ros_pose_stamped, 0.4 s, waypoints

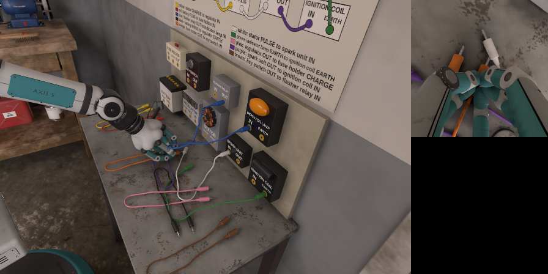R 607 -196 18, 57 -25 -78, -60 -77 -19, 6, tips 0 -10 146, 10 -3 145, 7 8 146, -5 11 146, -11 -6 146. Base. Camera 216 -711 553, 59 55 -59, 71 -70 5
pose: {position: {x: 0.6073, y: -0.1960, z: 0.0182}, orientation: {x: 0.882, y: -0.336, z: 0.331, w: 0.016}}
gripper: {position: 0.0059}
thumb: {thumb_x: 0.0000, thumb_y: -0.0102, thumb_z: 0.1462}
index: {index_x: 0.0097, index_y: -0.0032, index_z: 0.1450}
middle: {middle_x: 0.0067, middle_y: 0.0084, middle_z: 0.1456}
ring: {ring_x: -0.0051, ring_y: 0.0107, ring_z: 0.1458}
little: {little_x: -0.0110, little_y: -0.0056, little_z: 0.1457}
base: {forward: 0.0000, left: 0.0000, turn_left: 0.000}

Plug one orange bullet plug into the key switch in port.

pose: {position: {x: 0.6075, y: -0.1963, z: 0.0180}, orientation: {x: 0.881, y: -0.336, z: 0.332, w: 0.016}}
gripper: {position: 0.0062}
thumb: {thumb_x: 0.0000, thumb_y: -0.0112, thumb_z: 0.1471}
index: {index_x: 0.0107, index_y: -0.0032, index_z: 0.1470}
middle: {middle_x: 0.0067, middle_y: 0.0094, middle_z: 0.1466}
ring: {ring_x: -0.0071, ring_y: 0.0087, ring_z: 0.1468}
little: {little_x: -0.0108, little_y: -0.0024, little_z: 0.1465}
base: {forward: -0.0001, left: 0.0000, turn_left: 0.000}
